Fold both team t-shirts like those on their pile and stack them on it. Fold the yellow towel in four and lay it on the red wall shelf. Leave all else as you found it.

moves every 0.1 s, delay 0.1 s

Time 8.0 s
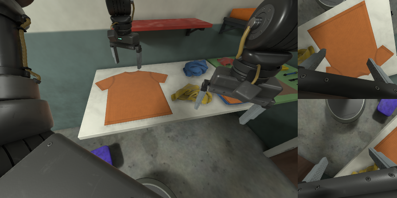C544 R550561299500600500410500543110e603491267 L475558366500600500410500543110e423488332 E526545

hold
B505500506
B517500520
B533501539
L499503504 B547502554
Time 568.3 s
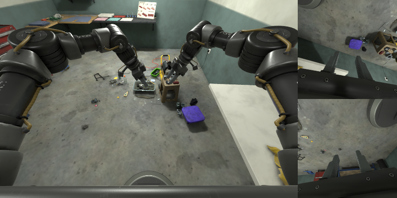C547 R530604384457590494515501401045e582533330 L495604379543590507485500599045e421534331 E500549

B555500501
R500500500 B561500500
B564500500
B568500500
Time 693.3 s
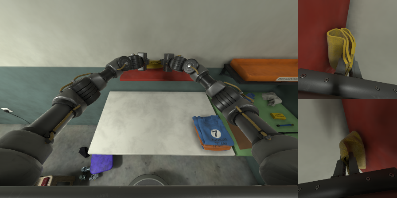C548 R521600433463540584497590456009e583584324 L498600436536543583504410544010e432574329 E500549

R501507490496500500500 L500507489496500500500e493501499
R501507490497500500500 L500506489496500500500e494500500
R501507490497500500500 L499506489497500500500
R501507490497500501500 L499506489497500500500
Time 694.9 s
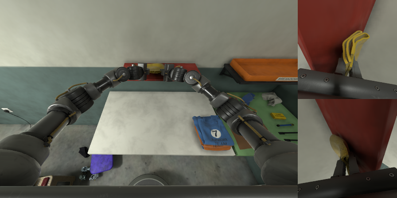C548 R521612420463544582496587451009e590594317 L498612422536547580504413549010e423584325 E500549

hold
hold
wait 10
L499500500500500500509
hold
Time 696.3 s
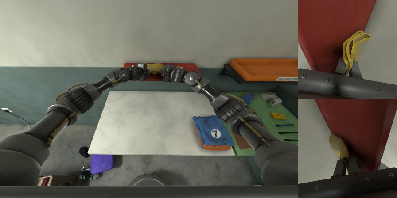C548 R521612420463544582496587451009e591594317 L498612422537547581504413549010e423584325 E500549

R501500500499501500514 L499500500500500500515
R500499500499500500509 L499499500499500500506
R499497500500500500518 L499503498499500501503
R499500499 L499502498
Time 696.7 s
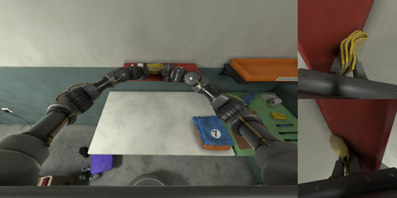C548 R522611421463544582496587452020e591594317 L498611423537546581503412548026e422584325 E500549

R499498499499500500516 L500496501499500501518
R499497500 L500497500
R499499499 L500497499
R499498497 L500497497
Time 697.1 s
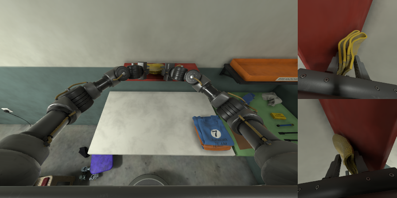C548 R522610421463543582495588452035e591593317 L498610423536546581504412548035e423583325 E500549

R499498494 L500497495
R499498491e505497500 L501498493
R499497490499500500503e506498499 L501499491499500500503
R500498489 L501499489
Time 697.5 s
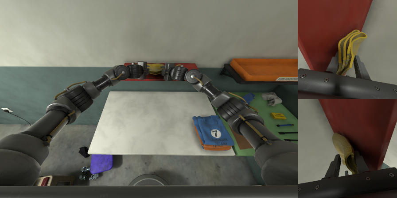C548 R522609419463544582496587451036e592593317 L498609422536547580504413549036e422583325 E500549

R499499487499500500500 L500499488499500500500
R499500486499500500500 L499499487499500500500
R498500486 L498500486
R498501486 L498500485
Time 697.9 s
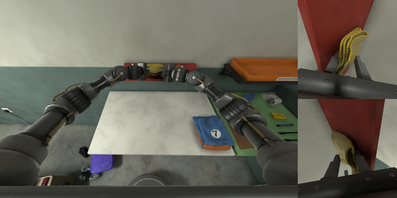C548 R521609415463545581496586450039e594593316 L498609417536548580504414550039e420584324 E500549

R498500487 L499500485
R499500487 L499500486
R499500486 L500501485
R498500482 L499500483
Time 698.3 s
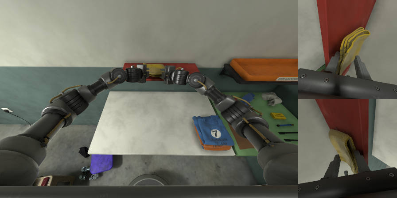C548 R521609410463546581496586450039e596595314 L497609411536549580504414551039e416586323 E500549

R498498478501500500500 L498498479501500500500
R498496475502500500500 L497496477502500500500e485504494
R498496475 L497495475502500500500
R498495475502499500500 L497494475502500499500
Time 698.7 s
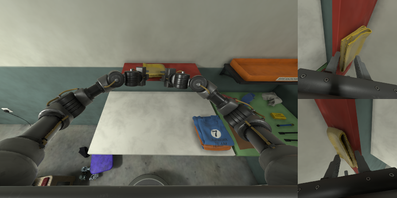C548 R520609403464545582496587450039e599598311 L497608405536548580504413550039e412589321 E500549

R498495476 L498494476
R499495480501500499500 L498495481501500500500
R498496486 L500497487
R499497493 L500499493
